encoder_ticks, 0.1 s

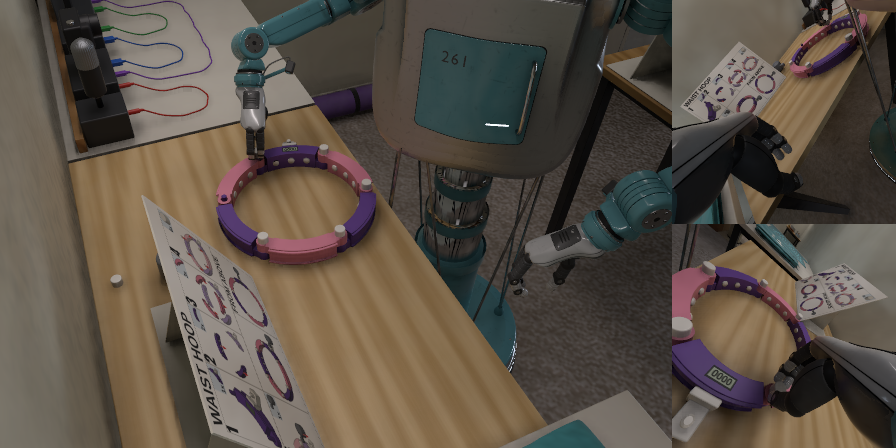R joints -53 8 50 120 78 -62 -67, 110 -441 63, 0 -3 -100, 94 33 -1, 14, tips 16 32 124, 21 60 125, 4 61 125. L joints 67 64 -96 123 65 -34 -7, 350 175 118, 0 0 -100, -37 93 0, 32, tips 15 -23 124, 22 -70 126, 4 -71 126. Torso joints 355. Base. Camera 1074 71 897, -67 -23 -70, -33 94 0
1445,2143,2622,3412,2940,1342,1281,14,16,32,124,21,60,125,4,61,125,2808,2776,953,3443,2791,1659,1972,32,15,-23,124,22,-70,126,4,-71,126,355,0,0,2048

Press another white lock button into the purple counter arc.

1448,2143,2619,3407,2939,1343,1277,0,16,43,121,20,53,123,4,57,124,2808,2775,953,3443,2791,1659,1972,32,15,-23,124,22,-70,126,4,-70,126,355,0,0,2048
